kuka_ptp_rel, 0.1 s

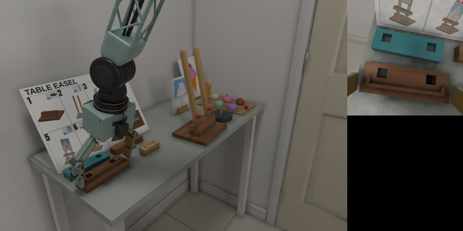R joints -12 40 109 -9 16 17, 843 154 29, 27 1 -96, 5 -100 0, 175. Torso joints 36. Camera 254 526 486, 59 -71 -39, -78 -63 -2

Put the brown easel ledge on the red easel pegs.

PTP_REL {A1 0.00, A2 0.32, A3 0.06, A4 -0.22, A5 -0.38, A6 0.23}
